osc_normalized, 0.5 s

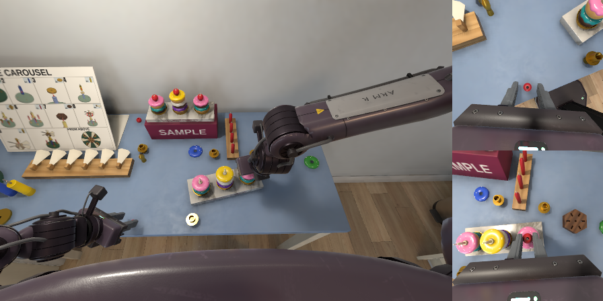R 417 -87 107, 42 9 -91, 21 -98 0, 20. L 281 282 52, 37 -19 -91, -46 -89 0, 39. Base. Head -2 56. Camera 124 -2 635, 56 -2 -83, -4 -100 0

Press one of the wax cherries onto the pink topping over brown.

[-0.003, -0.003, -0.053, -0.004, 0.003, 0.000, 0.78, 0.000, 0.000, 0.000, 0.000, 0.000, 0.000, 0.30, 0.000, 0.000, 0.000, 0.000, 0.000]
